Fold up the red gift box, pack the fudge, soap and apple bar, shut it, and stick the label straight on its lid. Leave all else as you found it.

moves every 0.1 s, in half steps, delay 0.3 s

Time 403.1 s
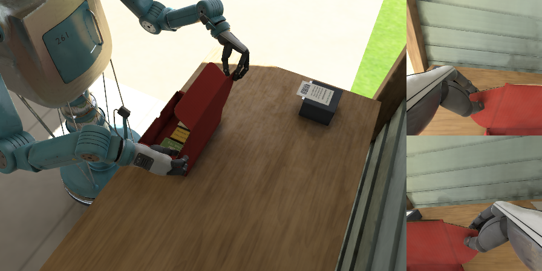C555 R484678359552567554572500431011t515534624i521560625m504560625e376676362 L523678433485567427402501520005t515466624i521448626m505444626e455680512

Rt500503500i500495500m500495500 Lt502484494i498513495m500504497
Ri500498500m500499500 Lt503476490i498517493m500506496
R502502501t500509497i500496498m500498498
R501502503t502518492i499491495m500495496 Lt503475490
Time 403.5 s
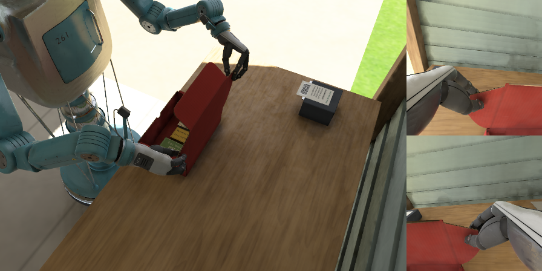C555 R484678359552567554572500431002t515537625i521554626m504555626e375676362 L523678433485567427402500520000t515465625i521451625m505448625e455680512

R497500505501506503500t502524489i499487493m500492495 L496500500499494502500
R491498509503512503500t502521491i499488494 L488500501500488504500
R490498513505516504500t503521491i499487494m501491496 L482500501500484504500
R491498516505518503500i498488495 L480500500500484504500e486510502
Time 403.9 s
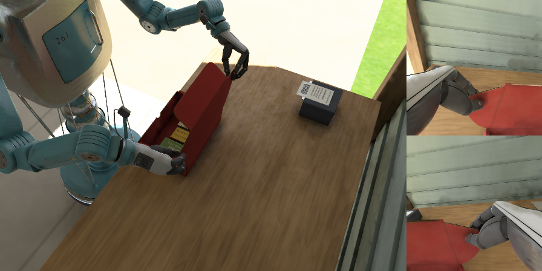C555 R484678359552567553572500430000t515540624i521552625m504555625e376676362 L523678433485567427402500520000t515464624i521452625m504449624e455680512

R491496516504518502500 L481498498500482504500e493506510
R492498516504516502500 L481498493500482504500e490506502
R493498519505516503500 L479500493499484506500e487508494
R493498519505518503500 L477500492497484505500e487508494
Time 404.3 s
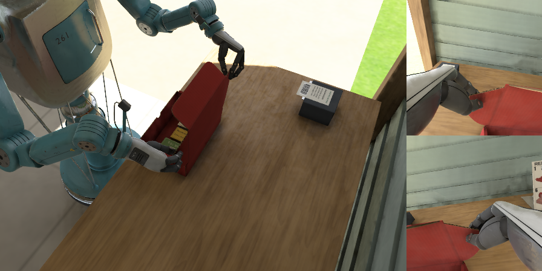C555 R481678360556567548562504422000t514540623i521552624m505555625e375679365 L520678434492567426400497508000t514463624i521452625m504448624e452682512

R496500522506516501500 L478500490497484505500e489506495
R497500525506516501500 L476500489497484505500e491504491
R496500527508516502500t506519492i500487494m500490495 L477498487497484507500t505478491i498517492e492504490
R497500525508516502500 L477498487497484507500e493502490
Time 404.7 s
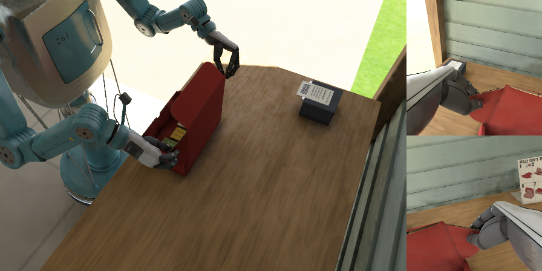C555 R479677362561567542551507414000t513541623i520552625m505555625e375682369 L517678434500567426400493494000t513462624i521451625m504448625e450684513

R498500523506516501500 L479498488497484505500e498500495
R496498522506516501500 L478498490497486505500e503498499
R499498517505510503500 L484498491497492505500m500503499e504498500
hold
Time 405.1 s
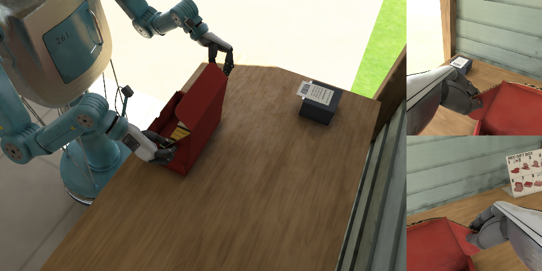C555 R478677366566566537539512409000t515540623i523553625m505553624e376684374 L514678433507566425403488481000t515462624i522450626m504450624e448684512

L494498493
Rt503521491m500494497
hold
R501500512503504499500 L491498491497496501500e503498499
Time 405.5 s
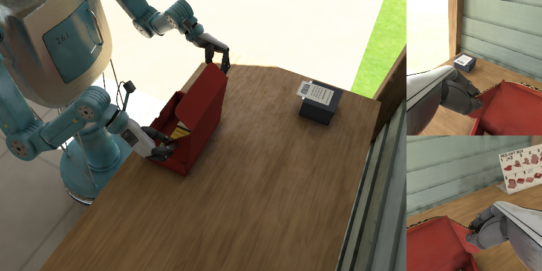C555 R478677367567566534533515407000t516540624i523552625m505553624e377685378 L512678433510566425404485475000t516463624i522450626m504450624e448684512

R500500520505512498500 L485498489496488505500e507496499
R501500522507516499500e511506520 L481498489495484506500e510494498
R503500523508516502500i497485493e511500509 L480498486495484506500e511494496
R503500521509514500500e511496501 L481498485495486506500e504496486
R505498522509514500500e513498506 L482498483495486506500e502496481
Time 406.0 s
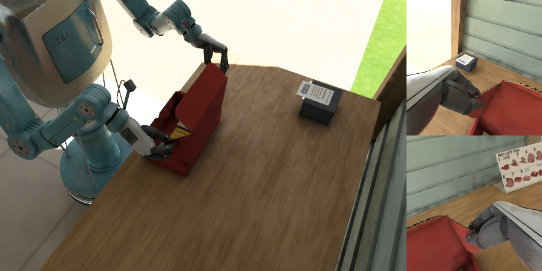C555 R477677368569565532528516405000t516540624i523553625m505553624e378686380 L511678432513565425406484470000t516463624i522450626m504450624e449684512

R504500524507514499500e514498509 L481498478495486506500e508494484
R507502528508514497500e513496501 L483498479493486506500e512492488
R508502530510514498500e512494497 L481498478491486505500t501477490i496519491m501503499e513492491
R510502531512512497500e515492496 L482498476490488507500e514490489
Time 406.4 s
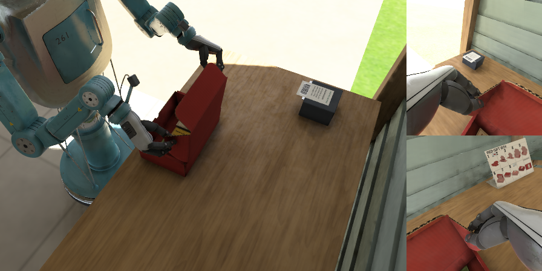C555 R477677371573564525515521403000t516540624i523553625m505553624e380686381 L508678431521564426412479457000t516462624i523449626m504449624e450683510

R513502530511512496500e517492497 L483500475490490507500e513490486
R514502531511510496500e517492497 L482498472490490507500e512490484
R514502526511504496500e512494499 L485498475491496505500t500479491i496522490m500507497e509492486
Rt501522491i497484493 L488500479t501479491i496521491m500509496e503498495
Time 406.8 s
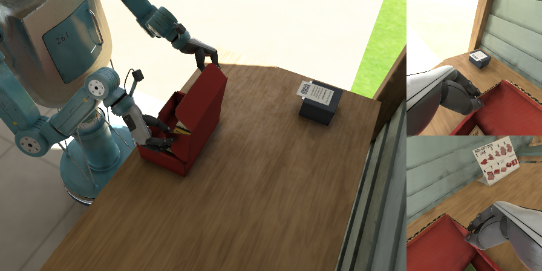C555 R478677374577562517501526403000t517540624i523554625m504555624e383685381 L507678429529562427420474446000t516462624i523448626m505447625e453681508

L489500482
hold
Rt501520492i497485494 Lt501480492i497521491m500509496
Rt500517494i497487495m500491498 L490500482494508504500t501483494i497518493m500508497
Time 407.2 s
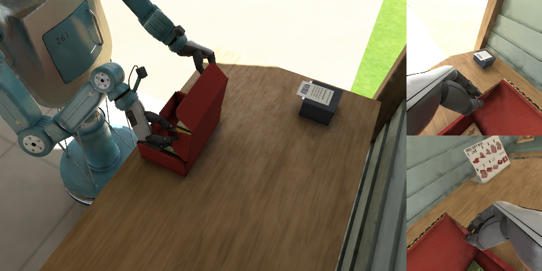C555 R479677375579560512492529405001t517540624i523555626m504557625e385683380 L506677428534561428425472440001t516462624i522446627m505445625e455679506

Rt500515495i497488496m500492498 Lt500485495i498517493m500507497
Rt500514495i498489496m500493498 Lt501487495i499516494
Rt500513496 Lt501487496i499515495m500506498
R508506512t501512496i499488496 Lt499488496i496513495
Lm500505498
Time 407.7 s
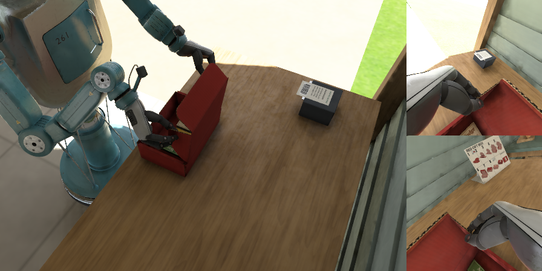C555 R479676376579560512493529405003t516539624i522557626m504557626e386683380 L506677427534560428425471440002t516462624i521446627m504445626e455679506

Rt501512496i499489496 Lt499488496
hold
hold
R500508515 L489502482
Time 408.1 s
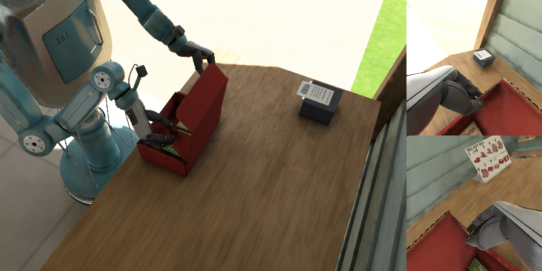C555 R479676376579560513493529405005t516538624i522558627m504558626e386683380 L505677427534560428425470441003t516463624i523446627m504445626e455680506

R495510520503492499500t501512496 L482502476497504501500t500489497
R493512521i499489496 L478504481
R491514520503494497500t501512496 L479506488496506500500
R491516520502494496500 L478508494t502488496m501506497
